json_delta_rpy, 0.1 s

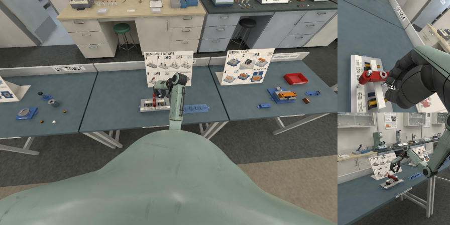R 629 125 148, 4 7 -100, 44 89 8, 10, tips 19 40 148, 31 68 149, 8 69 150, -13 51 67. Camera 96 6 834, 49 5 -87, 10 -100 0

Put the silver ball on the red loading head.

{"arm": {"position": {"x": -1.3, "y": 12.7, "z": -3.5}, "rotation": {"roll": 0.2, "pitch": 0.1, "yaw": 2.0}, "grip": 0.00, "thumb": {"thumb_x": 1.2, "thumb_y": -0.9, "thumb_z": -0.1}}}
